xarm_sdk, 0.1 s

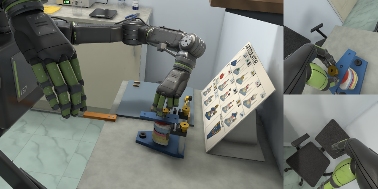R 357 -310 379, 0 0 -100, 86 -51 0, 96, tips 15 -12 123, 21 106 124, 4 106 125, -13 107 122, -28 104 102. L 509 86 132, 1 0 -100, 40 92 0, 27, tips 15 -25 125, 24 -67 125, 6 -68 125, -10 -43 56, -22 -42 51. Base. Camera 583 -726 645, -16 85 -49, 97 22 7
right.set_servo_cartesian([357.0, -309.6, 378.6, 180.0, 0.0, 59.6])
right.set_gripper_position(850)
right.move_thumb(15.0, -12.0, 123.1)
right.move_index(21.1, 105.7, 124.2)
right.move_middle(4.0, 106.2, 125.3)
right.move_ring(-12.5, 106.7, 121.6)
right.move_little(-28.1, 104.4, 102.2)
left.set_servo_cartesian([508.7, 85.6, 131.6, 180.0, 0.3, 156.6])
left.set_gripper_position(243)
left.move_thumb(14.9, -25.2, 124.7)
left.move_index(24.2, -67.4, 124.9)
left.move_middle(5.8, -67.8, 125.2)
left.move_ring(-10.0, -43.1, 56.0)
left.move_little(-21.8, -41.6, 51.2)
base.move(0.0, 0.0, 0.0)

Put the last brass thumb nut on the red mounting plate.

right.set_servo_cartesian([356.9, -309.6, 378.7, 179.9, 0.0, 59.6])
left.set_servo_cartesian([508.6, 85.2, 131.6, 180.0, 0.3, 167.3])
left.set_gripper_position(261)
left.move_thumb(14.9, -24.0, 124.6)
left.move_index(24.2, -67.6, 124.9)
left.move_middle(5.8, -69.1, 125.2)
left.move_ring(-10.2, -42.8, 55.4)
left.move_little(-21.3, -41.1, 51.6)
base.move(0.1, 0.0, 0.0)
